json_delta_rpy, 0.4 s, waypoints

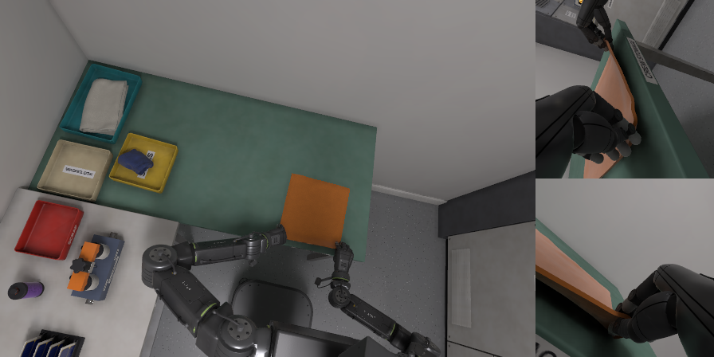R 414 -119 28, 67 -1 -74, 74 -1 67, 0, tips 13 31 106, 18 42 105, 3 41 107, -11 39 102, -24 41 92. L 404 123 22, 45 0 -89, -19 98 -10, 0, tips 12 -51 99, 19 -39 104, 4 -35 103, -11 -39 103, -24 -41 92. Base. Camera 217 255 1213, 32 -4 -95, 21 -97 11

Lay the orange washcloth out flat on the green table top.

{"right": {"position": {"x": 0.2, "y": 0.2, "z": -0.2}, "grip": 0.34, "thumb": {"thumb_x": -0.6, "thumb_y": -11.8, "thumb_z": -1.3}, "index": {"index_x": -0.2, "index_y": 17.8, "index_z": 0.2}, "middle": {"middle_x": 0.3, "middle_y": 18.0, "middle_z": -1.8}, "ring": {"ring_x": 0.4, "ring_y": 18.0, "ring_z": -0.4}, "little": {"little_x": 0.3, "little_y": 19.6, "little_z": 0.3}}, "left": {"position": {"x": 0.0, "y": -0.1, "z": 0.0}, "grip": 0.39, "thumb": {"thumb_x": 0.8, "thumb_y": 40.2, "thumb_z": 4.1}, "index": {"index_x": -0.5, "index_y": -23.1, "index_z": 0.4}, "middle": {"middle_x": -1.1, "middle_y": -22.2, "middle_z": 1.9}, "ring": {"ring_x": 0.5, "ring_y": -18.9, "ring_z": -0.5}, "little": {"little_x": -0.2, "little_y": -18.9, "little_z": 0.6}}}
